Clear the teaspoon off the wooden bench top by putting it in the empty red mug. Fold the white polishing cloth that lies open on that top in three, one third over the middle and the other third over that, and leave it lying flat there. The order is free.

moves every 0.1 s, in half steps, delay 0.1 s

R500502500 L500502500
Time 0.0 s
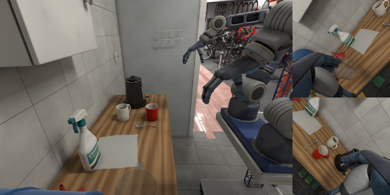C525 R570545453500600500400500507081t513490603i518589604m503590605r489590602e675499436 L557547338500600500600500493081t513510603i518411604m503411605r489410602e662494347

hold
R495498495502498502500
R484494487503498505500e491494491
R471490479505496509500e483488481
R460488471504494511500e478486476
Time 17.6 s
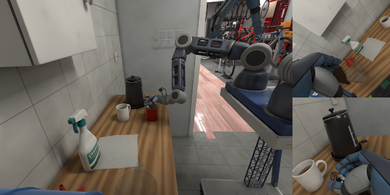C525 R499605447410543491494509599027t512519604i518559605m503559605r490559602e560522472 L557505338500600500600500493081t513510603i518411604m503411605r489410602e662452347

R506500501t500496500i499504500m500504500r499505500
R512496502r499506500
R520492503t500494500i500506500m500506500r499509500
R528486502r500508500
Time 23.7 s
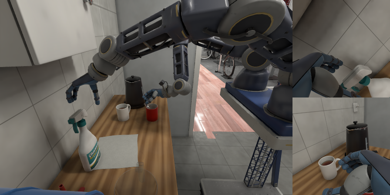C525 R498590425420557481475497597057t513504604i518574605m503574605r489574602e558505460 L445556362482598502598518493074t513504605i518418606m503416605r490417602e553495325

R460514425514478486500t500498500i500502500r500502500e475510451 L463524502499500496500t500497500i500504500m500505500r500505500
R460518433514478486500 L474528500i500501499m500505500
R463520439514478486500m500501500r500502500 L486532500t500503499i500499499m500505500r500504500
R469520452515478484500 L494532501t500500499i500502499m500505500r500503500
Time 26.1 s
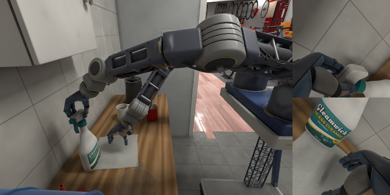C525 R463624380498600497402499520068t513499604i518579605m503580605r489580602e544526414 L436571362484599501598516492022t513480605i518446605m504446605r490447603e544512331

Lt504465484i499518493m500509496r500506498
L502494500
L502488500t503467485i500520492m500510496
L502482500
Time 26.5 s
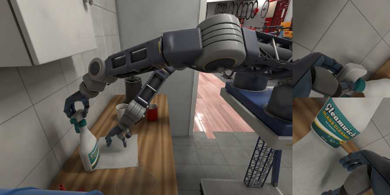C525 R462626379501600500401501516068t513499604i518579605m503580605r489580602e544531413 L437571362485599501599515492018t515477604i516446605m503447605r489448602e544512331

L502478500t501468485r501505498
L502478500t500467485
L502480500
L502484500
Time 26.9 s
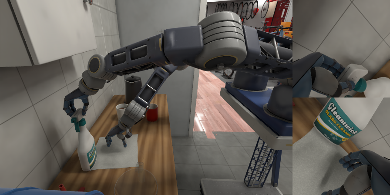C525 R462626379501600500401501516068t513499604i518580605m503580605r489580602e544531413 L437568362484599501598516492018t515477604i516446605m503447605r489449602e545511331

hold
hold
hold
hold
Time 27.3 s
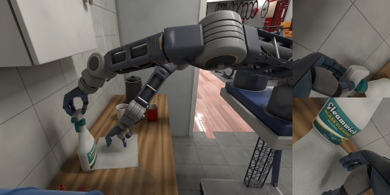C525 R462626379501600500401501516068t513499604i518579605m503580605r489580602e544531413 L436567362484599501598516492018t515477604i516446605m503447605r489449602e545510331

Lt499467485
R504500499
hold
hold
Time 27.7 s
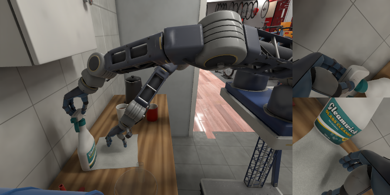C525 R462626379501600499401501516068t513499604i518579605m503580605r489580602e544531413 L436567362484599501598516493018t514477604i516446605m503447605r489449602e545510331

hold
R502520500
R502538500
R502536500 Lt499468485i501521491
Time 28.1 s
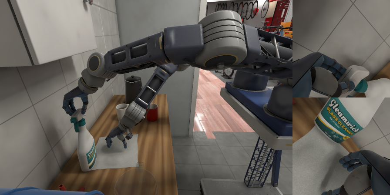C525 R462629379501600500401501516068t513499604i518580605m503580605r489580602e544532412 L436567362484599501598516493018t514477604i516446605m502447605r489449602e545510331

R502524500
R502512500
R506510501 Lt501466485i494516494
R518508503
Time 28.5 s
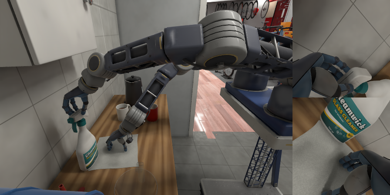C525 R462632379500600500401500516068t513499604i518580605m503579605r489580602e544537411 L436567362484599501598516493018t509479604i524450604m503447605r490446603e545510331

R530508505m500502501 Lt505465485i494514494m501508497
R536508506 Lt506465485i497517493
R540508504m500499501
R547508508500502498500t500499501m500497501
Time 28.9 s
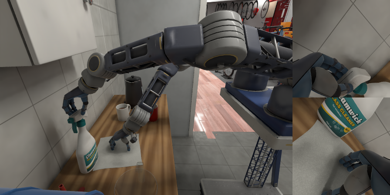C525 R467632380499600500401499516069t513499604i518580605m503583605r489580602e544532412 L436567362484599501598516493019t509478604i519448605m503447605r489446603e545510331

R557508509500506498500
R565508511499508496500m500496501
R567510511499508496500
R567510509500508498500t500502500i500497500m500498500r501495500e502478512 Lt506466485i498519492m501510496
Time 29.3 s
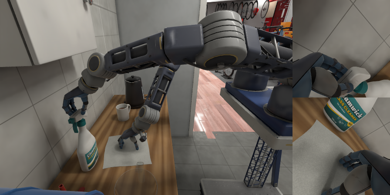C525 R478632382500600500402500520069t512499605i518580605m504582605r489580602e544525413 L436567362484599501598516493019t510478604i518447605m503447605r489446603e545510331

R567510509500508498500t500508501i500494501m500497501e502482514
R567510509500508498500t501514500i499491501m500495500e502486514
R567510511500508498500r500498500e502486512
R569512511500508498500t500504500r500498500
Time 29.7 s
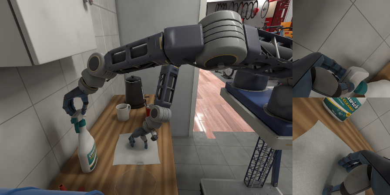C525 R491632383500600500403500525053t514510606i517573606m504578605r490575602e545519416 L436567362484599501598516493018t512478604i514447605m504448605r489450602e545510331

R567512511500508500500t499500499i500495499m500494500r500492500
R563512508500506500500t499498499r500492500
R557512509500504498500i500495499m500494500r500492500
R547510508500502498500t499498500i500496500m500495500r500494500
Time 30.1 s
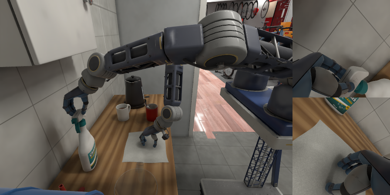C525 R503632385500600499405500530043t514515604i517568605m504573605r490568602e546516417 L436567362484599501598516493018t513478604i514447605m504448605r489450601e545510331

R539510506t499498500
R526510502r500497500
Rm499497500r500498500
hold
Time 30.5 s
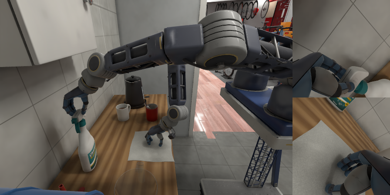C525 R509632386500600500405500531043t513513604i517567605m504570605r490563602e546514418 L436567362484599501598516493018t513478604i514447605m504448605r489450601e545510331

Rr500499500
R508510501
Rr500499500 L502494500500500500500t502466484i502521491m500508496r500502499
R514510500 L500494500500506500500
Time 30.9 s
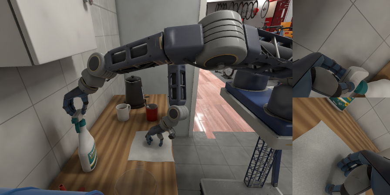C525 R509632386500600500405500531042t513513604i517567605m503568605r490562602e546514418 L436567362484599501598516493018t513478604i514447605m504448605r489450601e545510331

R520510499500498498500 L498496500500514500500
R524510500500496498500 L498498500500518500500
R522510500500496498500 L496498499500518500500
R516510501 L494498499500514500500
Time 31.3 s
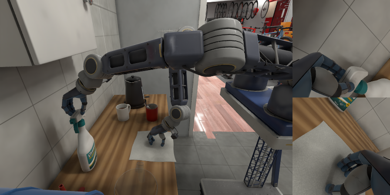C525 R511632386499600500404500529041t513513604i517567605m503568605r490561602e546514418 L436567362485599503597515482018t513478604i513446605m503448605r489450601e544514330

L494502499
R508504501t500495501i500502501m500503501r499505501 L496498501500502502500
R508496501i500503500r500508500e501498508 L498494502t501469487i504519492m501507497r500501500
R506482501t500483500i500516500m500516500r500519500 Lt499476491i504516494m501504498r500500501
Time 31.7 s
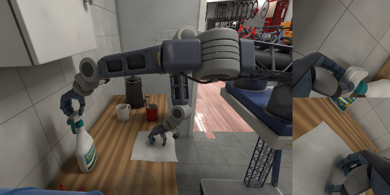C525 R513632386500600500404500528045t513511605i517568606m503569605r490563603e546514418 L434568362485599504596515478018t513478604i513446605m503448605r489450601e543518330

R502468500t500493500i500506500m500504500r500509500 L502500502t499484495i502512496m500503499
R502462500t500487499i500513499m500513499r500516500 Lt501494499i498504499m500502500r500502499
R502466500t500490499i500509499m500509500 Lt502501500i496499500m499500500r500501499
R502478500r500510499 Lt502502500i497496500m500498500r500498499
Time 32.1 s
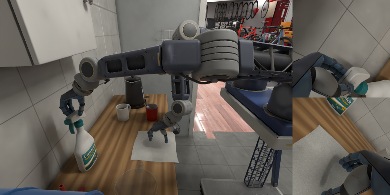C525 R513625386500600500404500528071t513497605i517581606m503581606r490581603e548508419 L434568363485599504596516478021t511480605i517446606m503447606r489448602e543518331

Lt501504500i498494500m500495500r500496499
Lt501502500i500494500m500494500r500493500
Rr500501500 Lt501501500i501497500m500495499
Lt500499500i501500500m500498500
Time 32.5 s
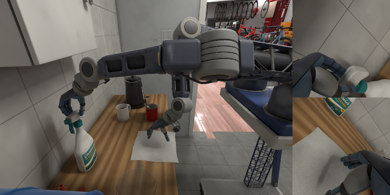C525 R513623386500600500404500528081t513491604i517587605m503587606r489587602e548506419 L434568362485599504596516478030t512483605i514440606m503441606r489443602e543518330

Lt500502500i502498500m500497500r501496500
Lt500502500i502498499
Li502498499
Li503500500
Lt500503500i503497500m500497500r500496500
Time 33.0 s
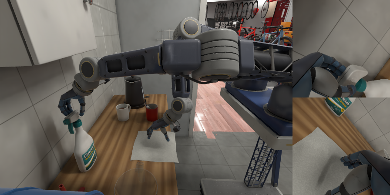C525 R513623386500600500404500528081t513491604i517587605m503587606r489588602e548506419 L434568362485599504596516478034t513484605i517437605m503438605r490438602e543518330

L502496500i502497500
L502492500t500505500i501495500m500495500r500495500
L502482500i499497500
L502476498t500504500i498497500m500496500r500496500
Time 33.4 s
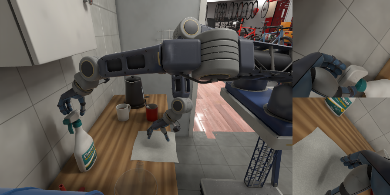C525 R513623386500600500404500528081t513491604i517587605m503587606r489588602e548506419 L434567363485599504596516478041t512487605i519433605m503434605r490434602e543518331

L504472499t500503500
L502472498t500504500i499497500m500496500r500495500
L502474500
L502476500r500498500
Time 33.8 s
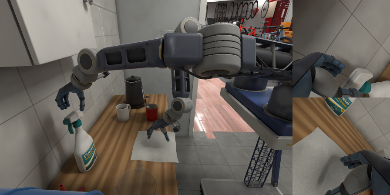C525 R513623386500600500404500528081t513491604i517587605m503587606r489588602e548506419 L434561362485599504596516478049t512491605i518430605m503430605r490430602e544515331

L502484500i500499500
hold
hold
hold
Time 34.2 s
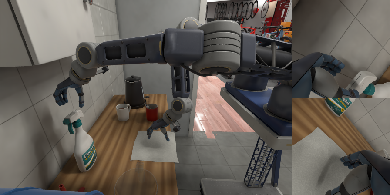C525 R513623386500600500404500528081t513491604i517587605m503587606r489588602e548506419 L434558362485599504596516478053t512493605i518428605m503428605r490428602e544514331

Lt500501500i500499500m500501500
Lt500505501i499495501m500510497r500505499
Lt500511500i497489500m501525484r500520492
Lt500514499i496486499m502530469r501535474
Lt500512498i496489498m502523466r502531461
Li498494498m501511476r502517464
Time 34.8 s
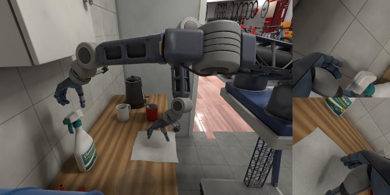C525 R513623386500600500404500528081t513491604i517587605m503587606r489588602e548506419 L434558362485599504596516478056t512503605i515417605m504453589r490449592e544514331

hold
Lm500502494
Lm500500496r500500497
hold
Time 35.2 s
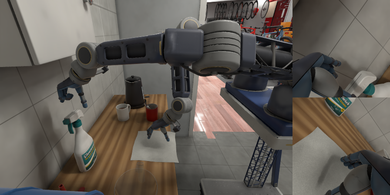C525 R513623386500600500404500528081t513491604i517587605m503587606r489588602e548506419 L434558362485599504596516478059t512510603i513414605m505464565r492466557e544514331

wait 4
Ri499501500m500492500r500496501
Rt500499500i498501500m501470491r500477499
Ri496502499m501455473r501451480
Rt500499500m502461461r502452458
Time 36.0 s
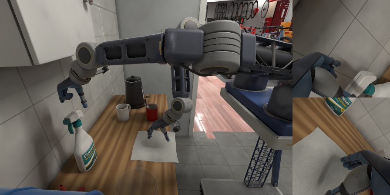C525 R513623386500600500404500528078t513491604i516587605m503575605r489581603e548506419 L434558362485599504596516478059t512510603i513415605m505463562r492466555e544514331

Rm501480467r503472460
Rt500499500m500494485r502493475
Rm501498494r500499492
Rm500500497r500500495
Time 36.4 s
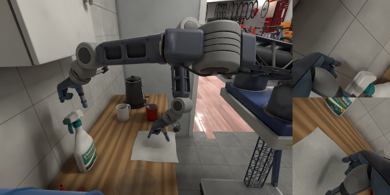C525 R513623386500600500404500528060t513490603i513589604m505537565r492533561e548506419 L434558362485599504596516478059t512510603i513414605m505463562r492466555e544514331

hold
Rm500500499
hold
hold
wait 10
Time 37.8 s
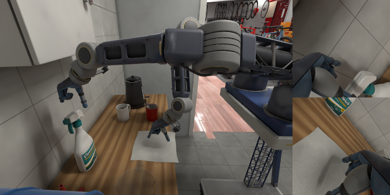C525 R513623386500600500404500528060t513490603i513589604m505536563r492533556e548506419 L434558362485599504596516478060t512510603i513413605m505463562r492466555e544514331

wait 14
R507498509500488500500t500502501i499498501 L533498499500498502500t501499501i500499500
R513496520500478502500t500506502i500494502m500500499r500500499 L563498496501494504500t501498501i500501500
R516494527500474502500t500503501i500497501m500500499 L580500493501492504500t500497501
R518494527500472502500t500501500i500498500m500501500 L586506494501492504500t500499501i500502501
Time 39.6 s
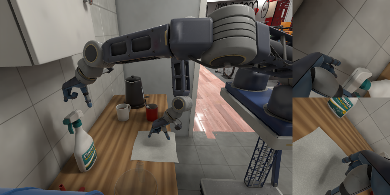C525 R514623388500600500402500520057t513491604i513587605m505536563r492533556e549504422 L440558362483598504596518480059t513510604i513413604m505463562r492466555e548506325

R518494527500472502500t500502501i500497501m500500501 L588514496501492504500t500497501i500505502
R516494527500472502500t500511502i500489502m500500499r500501499 L585524498501494506500i500502501
R516494525500474502500t500504501i500499500m500499500r500501500e508494550 L581536499501496506500t500496500i500503500e535460481
R517496523500476502500t500512502i500491501m500500498r500500499 L577546502503498507500t500494501i500507501m500500499e523508447
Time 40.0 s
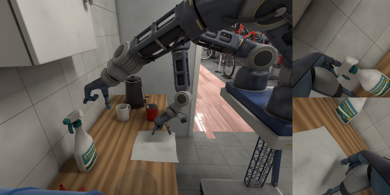C525 R517621394499600500400499499050t513495605i513580607m505537562r492534555e550502431 L458560361478597503596522485054t513507604i513417606m505463562r492466555e560487321

R515498521500476502500t500499499i500502499m500500501r500500501 L570552503503500507500t500501500i499500500m501500500e515536430
R517498523500474502500 L572558506503502509500t500496501i500503501e510554427
R519500523499474504500t500495498i500503498m500500501r500500501 L576564506502500512500t500485501i500513501m500500498r500500498e510564427
R523504522499480508500t500500499i500500499 L578568507502500512500t500497499i500501499m499500500r500501500e507576434
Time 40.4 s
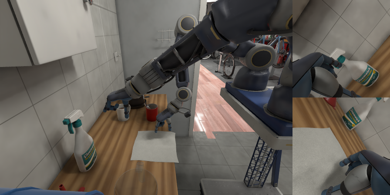C525 R520620399497600499402497480043t513501606i513577606m505536562r492534555e552501441 L474572362473596504595528486050t513504605i513419606m506463562r492466555e564493307

R523506518496488514500t500501500i499500500 L580570507502502512500i500497498r500500501e508582440
R524508514495496519500t500513501i500488501m500500498r500500499 L580570505502502512500t500503498i500495498m500500501r500500501e506586450
R526512512494502523500t500503500i500496500m501500500r500499500 L580570505502500512500t500497500i500503500e507588455
R527514510494506525500i500499499m500500501r500500501 L580572505502500511500t500498500i500502500e508588461
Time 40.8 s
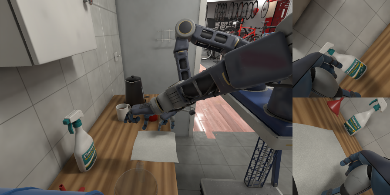C525 R525621403488599497405487470041t513502605i512575606m505537562r492534555e554506451 L491586363463593506592537486044t513499604i513422605m505463562r492466556e566510294

R527516510494506525500t500498499i500501499m500500501r500500501 L580572505502502511500t500492500i500508500r500500499e511596469
R529516509494506527500t500501499i500498499 L580572505502502512500t500499500i500501500r499500500
R529518507494506527500t500502500i500495500 L580572505502500512500t500493500i500507500r500500499
R529518507492506525500t500504500 L572568504500502510500t500499500i500502500r500500501
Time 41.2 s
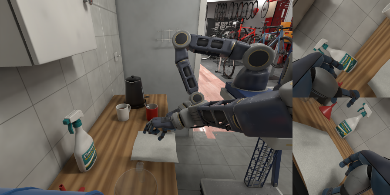C525 R530624405468595493409468475037t513505605i513572605m505537563r492534556e552520457 L508602364455589508588545486035t513493605i513428605m505463562r492466555e568531287

R527518506492506525500t500505500i500495500 L563562500501506508500t500493500i500508500r501500500e525576486
R528520504494506527500t500504500 L555554499503510509500t500499500i500501500e531564485
R528520504494506525500t500504500 L547548497501512506500t500494499i500507499r500500499e531548485
R519512505495506517500t500502500i500498500 L543548497501512506500t499500500i500499500r499500500
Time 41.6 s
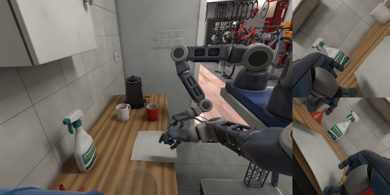C525 R535627406450586490416449482029t513509605i513566605m505537562r492534556e552538461 L522615365449585511584552484028t513489605i513434606m505463562r492466555e573548283

Rt500510499i501489499m500500498r500500498 L541548495501512506500t500499500i500501500
R502502500t500502500i500498500m500500499r500500499 L541546497501514506500i500499500r500500501
Ri500503500m500500501 L541546497501514506500
Rm500500501r500500501 L529532497
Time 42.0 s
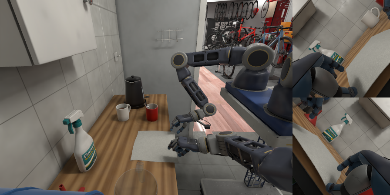C525 R538629407443582489420442485019t513516604i513559605m505537561r492534555e553545461 L531625364446583516579556476026t513487604i513435605m505463562r491466555e579556281

L511512498502504500500
hold
L500502500500500500500
hold
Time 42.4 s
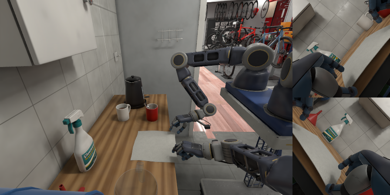C525 R538629407444582489420443485025t513513605i513565605m505537562r492534556e553545461 L534629364446582519577557473026t513487604i513435605m505463562r492466556e582558280

hold
R500512500 L500510500
R500524500 L496522499
R500528500 L498526502
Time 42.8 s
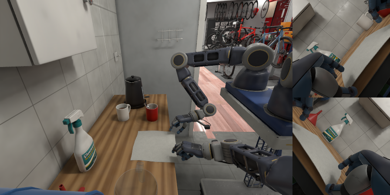C525 R537630407444582489420443485025t513513605i513565605m505537562r492534556e553546461 L534630364446582519577557473026t513487604i513435605m505463562r492466556e582559280

R500524500 L500524500
R502520500 L500522500
R502520500 L502520500
R502514500 L502514500
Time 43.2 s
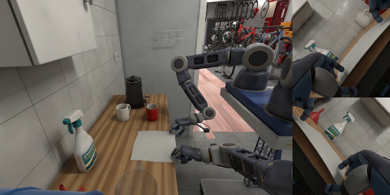C525 R537635407444582489420443485025t513513605i513565605m505537562r492534556e553550460 L534635364446582519577557473026t513487604i513435605m505463562r492466556e581562281

Rt500502500i500498500 Lt500498500i500502500
R500502500t500506499i500495500r500500499 L500502500t500495500i500505500r500500499
R498500500t500503500i500498500r500500499 Lt500498500i500502500r500500499
R498500500t500502500r501500500 L498500500t500498500i500503500
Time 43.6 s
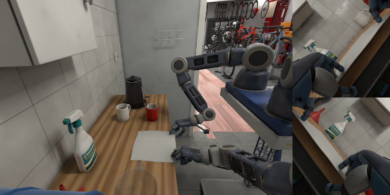C525 R537636407443582489420442485023t513515604i513566605m505537562r492534555e554551460 L534636364446582519577558473025t513486604i513434605m505463562r492466556e581564282

R498500498t500505499i500494499m500500499r500500499 L496500501t500493499i501508499m500500499r500500499
R496498497t500503500i500496500m499500500r500500501 L496498501t500496500i500505500m500500501r500500501
R496498499t500504500i500496500m500500501 L496498501t500496500i500504500m500500501r500500501e502502500
R496498499i500496501m500500501r500500501 L498500502t500497500i500504500m500500501
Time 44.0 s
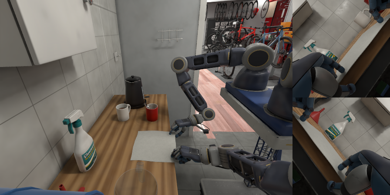C525 R536636406443582489420442485017t513520604i513562605m505537562r492534555e553551460 L533636364446582519577558473017t513480604i513438605m505463562r492466555e581563282

R496498499t500503500 L498498502t500497500i500504500
R498498500t500503500i500496500 Lt500497500i500504500
R502498498t500503500i500494500 L502498500t500497500i500504500
Rt499503500i500494500 L506498501t500497500i500505500
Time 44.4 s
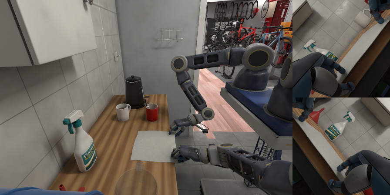C525 R536635406444582489420443485012t513523604i513559606m505536563r492534556e553550460 L532635365446582519577557473013t513477604i513441605m505463563r492466556e581563282

R504498499t499503500i500494500 L506498501t499497500i500508500
R504498499t500503500i501493499 L506498501t499502500i500505500
R502498498t500503500i501492499 L504498501t500503500i501506500
Rt500504500 Li501506500
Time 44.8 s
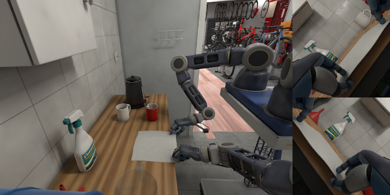C525 R536634406444582489420443485006t512526604i513553606m505536563r492534556e553549460 L533634365446582519577557473007t512475604i513447606m505463563r492466556e581563282

R500500500i500495500 L502498502i500506500
R500496500t500504500i500496500 L502496500i501507499
R502494500t500504500i501495500 L500496500i501508499
R502496500t500504500i501495499 L500496500i501507499
